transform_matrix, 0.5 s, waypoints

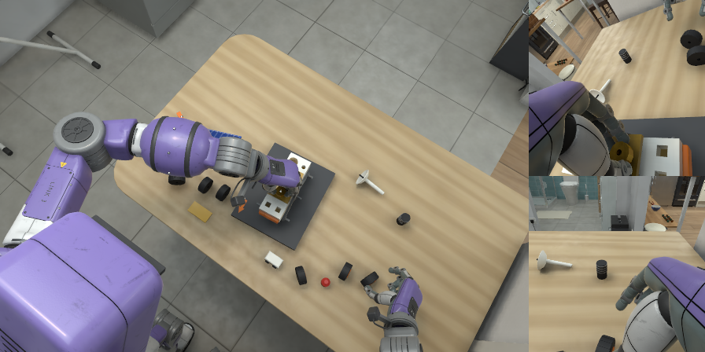R 509 -319 85, 17 48 -86, 94 -34 0, 38, tips 15 11 125, 15 83 126, 6 43 74, -10 40 66. L 546 -10 118, -1 1 -100, -65 76 1, 16, tips 14 -30 124, 24 -61 126, 6 -61 125, -10 -40 58. Base. Camera 271 -150 1058, 28 19 -94, 58 -82 0
right matrix: 0.295 0.940 0.171 0.509 0.807 -0.341 0.482 -0.319 0.511 -0.004 -0.859 0.085; gripper: 0.038; thumb: 0.015 0.011 0.125; index: 0.015 0.083 0.126; middle: 0.006 0.043 0.074; ring: -0.010 0.040 0.066
left matrix: -0.758 -0.652 -0.005 0.546 -0.652 0.758 0.008 -0.010 -0.001 0.009 -1.000 0.118; gripper: 0.016; thumb: 0.014 -0.030 0.124; index: 0.024 -0.061 0.126; middle: 0.006 -0.061 0.125; ring: -0.010 -0.040 0.058
base: 0.000 0.000 0.000

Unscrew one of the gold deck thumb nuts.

right matrix: 0.295 0.940 0.171 0.510 0.807 -0.341 0.482 -0.319 0.511 -0.003 -0.859 0.086; ring: -0.010 0.041 0.066
left matrix: 0.183 -0.983 -0.003 0.546 -0.983 -0.183 0.007 -0.010 -0.007 0.002 -1.000 0.118; gripper: 0.001; thumb: 0.017 -0.045 0.120; index: 0.022 -0.052 0.123; middle: 0.006 -0.055 0.123; ring: -0.010 -0.042 0.056
